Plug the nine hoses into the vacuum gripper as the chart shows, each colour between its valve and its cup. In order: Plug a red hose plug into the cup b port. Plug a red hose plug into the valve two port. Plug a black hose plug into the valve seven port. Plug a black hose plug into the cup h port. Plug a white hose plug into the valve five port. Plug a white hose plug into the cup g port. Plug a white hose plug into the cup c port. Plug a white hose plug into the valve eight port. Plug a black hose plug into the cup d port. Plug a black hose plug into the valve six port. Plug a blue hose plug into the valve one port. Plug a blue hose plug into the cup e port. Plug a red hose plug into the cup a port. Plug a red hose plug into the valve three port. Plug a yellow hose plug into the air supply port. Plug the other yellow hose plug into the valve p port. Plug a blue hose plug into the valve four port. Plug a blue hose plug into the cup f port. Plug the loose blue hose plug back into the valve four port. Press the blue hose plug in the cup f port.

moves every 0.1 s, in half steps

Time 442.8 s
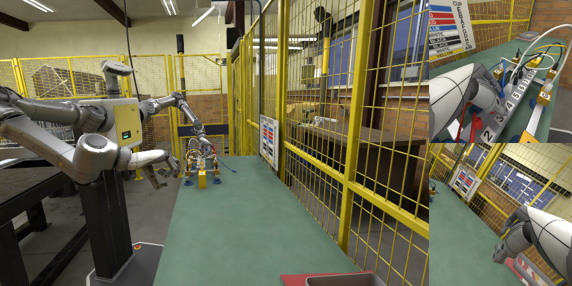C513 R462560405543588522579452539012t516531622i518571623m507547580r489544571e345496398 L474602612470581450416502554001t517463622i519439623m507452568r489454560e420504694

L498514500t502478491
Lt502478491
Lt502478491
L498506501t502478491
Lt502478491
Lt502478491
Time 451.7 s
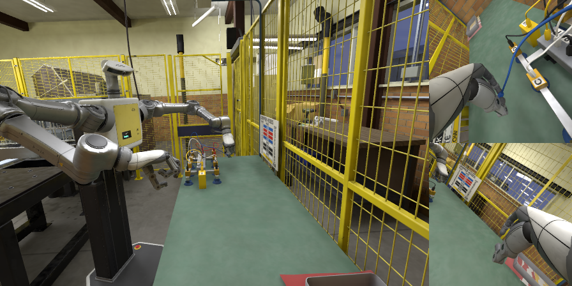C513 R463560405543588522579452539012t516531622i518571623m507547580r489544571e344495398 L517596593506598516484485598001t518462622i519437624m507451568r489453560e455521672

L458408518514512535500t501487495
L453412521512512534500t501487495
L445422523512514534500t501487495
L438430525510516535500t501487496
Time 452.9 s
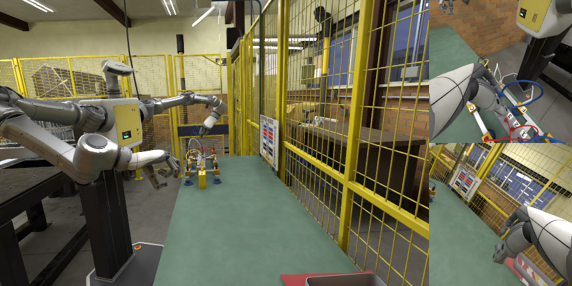C513 R463560405543588522579452539012t516531622i518571623m507547580r489544571e344495398 L471564612453582534535482592001t518462622i520437624m507451568r489453560e447503678

L407510540494518533500t500487495
L412528537492518531500t500487495
L428552531492516525500t500487495
L451578523494510517500t501487496
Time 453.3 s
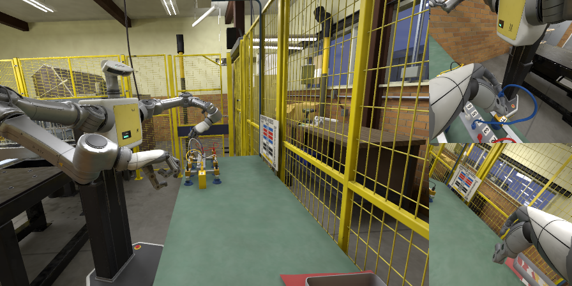C513 R463560405543588522579452539012t516531622i518571623m507547580r489544571e344496398 L454571619443574535548495588001t518462622i520437624m507451568r489453560e443506682

L471596515497506512500t501487496e514544493
L485598509498504508500t501487496
L491586504t501487495
L493568502t501487495
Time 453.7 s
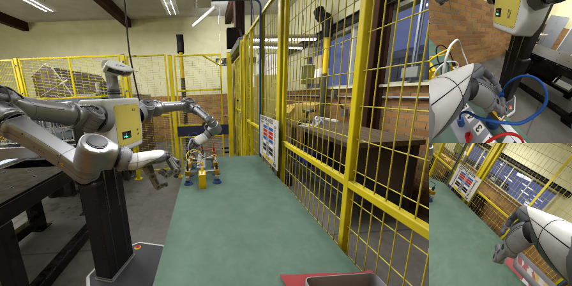C513 R463560405543588522579452539012t516531622i518571623m507547580r489544571e344496398 L451591620440571536550498587001t518462622i520437624m507451568r489453560e446516680

L495544503t501487495
L498520501t501487495
Lt501487496
Lt501487496
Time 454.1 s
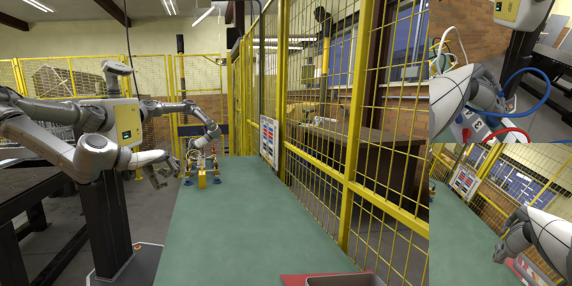C513 R463560405543588522579452539012t516531622i518571623m507547580r489544571e344495398 L451595620440572536550498587001t518462622i520437624m507451568r489453560e446519680

hold
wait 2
L500508502504496501500
L502518500510494502500
L500520500508496502500
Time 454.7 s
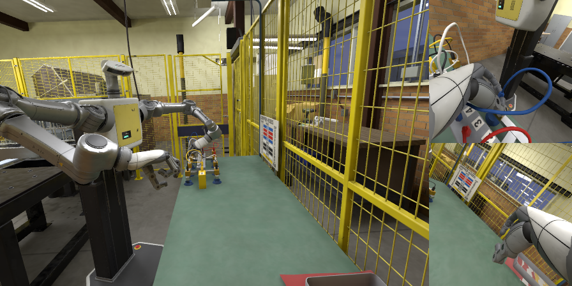C513 R463560405543588522579452539012t516531622i518571623m507547580r489544571e344496398 L452597620439570537548496588001t518462622i520437624m507451568r489453560e447520679

L500516502
L497514503t501487495i501514493
L498512501t501487495
L498510501t501487495
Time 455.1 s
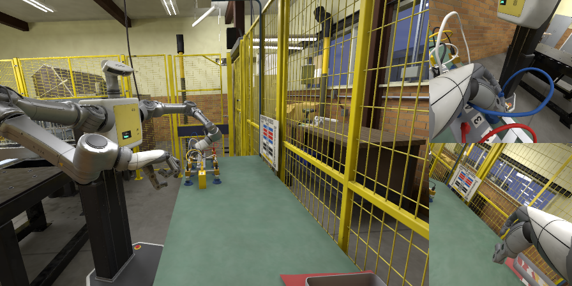C513 R463560405543588522579452539012t516531622i518571623m507547580r489544571e344495398 L452600620438569538548495588001t518462622i519437624m507451568r489453560e448522678

L498508500t501487495
Lt501487495
L500504502t501487495
Lt501487496
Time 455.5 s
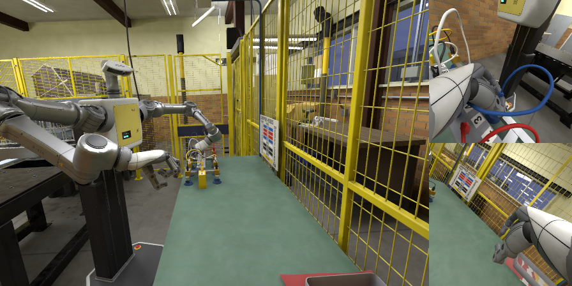C513 R463560405543588522579452539012t516531622i518571623m507547580r489544571e345496398 L452601620439569538548495588002t518462621i519438623m507451568r489453560e448523678

Lt501487496
Lt501487496
Lt501484495i503516492
L500504502t502479492i504520489
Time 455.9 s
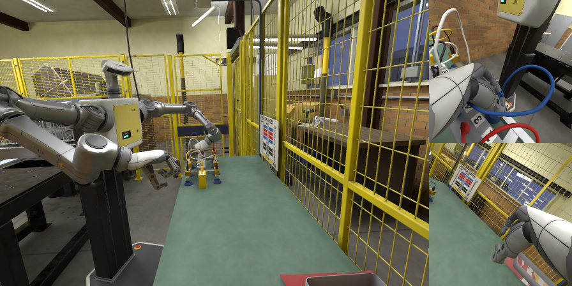C513 R463560405543588522579452539012t516531622i518571623m507547580r489544571e345496398 L452601620439569538548495588001t518462622i519438623m507451568r489453560e448523678

L498508501t502479491i504521488
L498512501t502478491
L500514502t502478491
L498514501t502478492
